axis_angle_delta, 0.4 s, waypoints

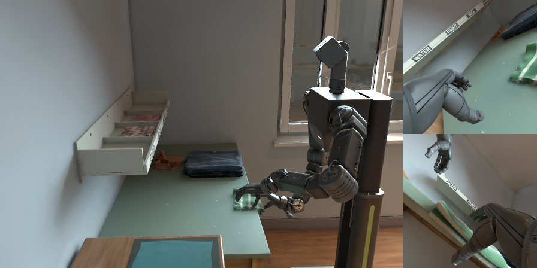R 370 -61 -2, 94 0 -34, 34 0 94, 81, tips 13 -9 104, 18 87 105, 4 88 105, -11 88 102, -23 87 86. L 444 144 120, 30 -15 -94, -85 40 -34, 56, tips 13 -5 104, 18 -74 105, 3 -74 105, -11 -74 102, -24 -76 91. Base. Camera 617 1499 867, 1 -95 -31, -100 0 -2

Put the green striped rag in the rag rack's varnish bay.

right position: 0.6 -0.1 2.1; rotation: -0.03 0.86 -0.50 0.4; thumb: 0.0 0.0 0.0; index: 0.0 0.0 0.0; middle: 0.0 0.0 0.0; ring: 0.0 0.0 0.0; little: 0.0 0.0 0.1
left position: -0.1 -0.1 0.1; rotation: 0.46 0.82 0.33 0.5; gripper: 5.7; thumb: 0.0 0.0 0.0; index: 0.0 0.0 0.0; middle: 0.0 0.1 0.1; ring: 0.0 0.0 0.0
base: 0.0 0.0 0.0
